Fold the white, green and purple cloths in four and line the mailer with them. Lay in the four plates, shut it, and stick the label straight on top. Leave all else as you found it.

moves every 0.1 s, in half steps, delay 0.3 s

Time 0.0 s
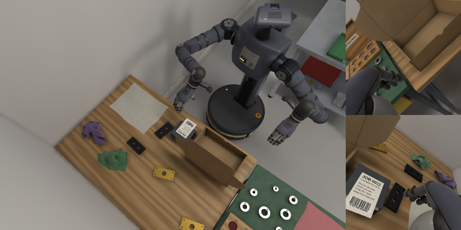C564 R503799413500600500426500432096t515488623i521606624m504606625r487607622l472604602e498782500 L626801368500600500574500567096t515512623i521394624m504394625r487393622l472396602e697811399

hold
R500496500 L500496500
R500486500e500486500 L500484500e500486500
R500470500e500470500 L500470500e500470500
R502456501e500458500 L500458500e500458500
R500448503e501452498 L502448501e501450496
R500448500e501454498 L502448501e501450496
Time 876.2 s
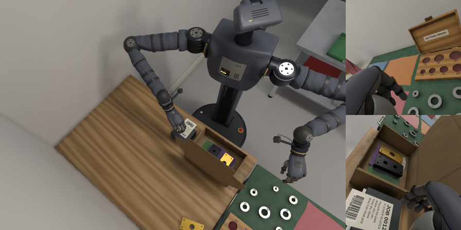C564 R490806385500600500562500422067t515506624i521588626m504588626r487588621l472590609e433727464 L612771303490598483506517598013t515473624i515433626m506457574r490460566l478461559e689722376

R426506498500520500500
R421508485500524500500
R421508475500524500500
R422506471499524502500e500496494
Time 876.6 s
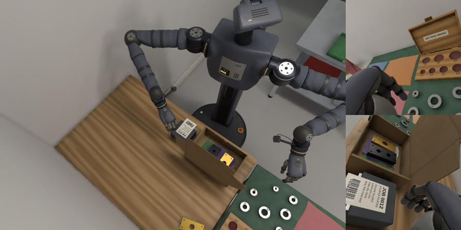C564 R476807388500600500552500415067t515506624i521588626m504588626r487588621l472590609e434727475 L612771304490598483506517598013t515473624i515433626m506457574r490460566l478461559e689722376

R430504465500522503500e498494480
R438504458502522501500e498498472
R450504450500520500500e498502462
R463504445499516502500e498500459
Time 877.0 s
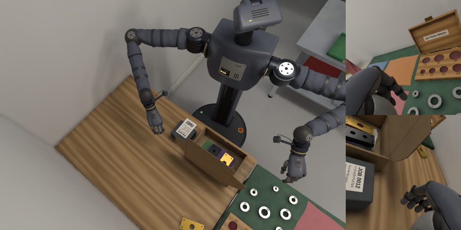C564 R460808382500600500536500407067t515506624i521588626m504588626r487588621l472590609e434727474 L612771304490598483506517598013t515473624i515433626m506457574r490460566l478461559e689722376

R471502439499516502500e500500448
R473502433500516500500
R477500428500514500500
R482500425499514502500
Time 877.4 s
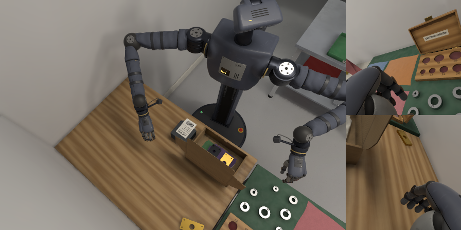C564 R451809371500600500524500403067t515506624i521588626m504588626r487588621l472590609e433727465 L612771304490598483506517598013t515473624i515433626m506457574r490460566l478461559e689722376

R488502424499514502500
R492502425499512502500
R498502428499510502500e518502429
R504502433500508500500
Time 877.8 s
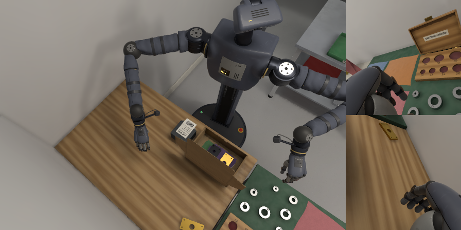C564 R446809355500600500513500401067t515506624i521588626m504588626r487588621l472590609e435728450 L612771304490598483506517598013t515473624i515433626m506457574r490460566l478461559e689722376

R510502438500508500500
R518504439499506502500
R524506437499506502500
R531506435499506502500
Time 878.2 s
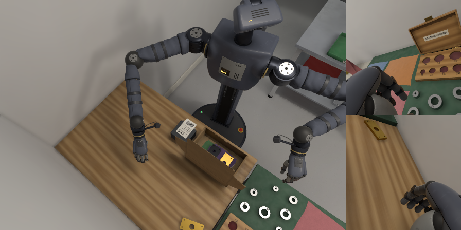C564 R447810340500600501506501400067t515506624i521588626m504588626r487588621l472590609e439730436 L612771303490598483506517598013t515473624i515433626m506457574r490460566l478461559e689722376

R540502434
R543500440500504500500e539500439
R532500456e532496453
R519498474e518502476
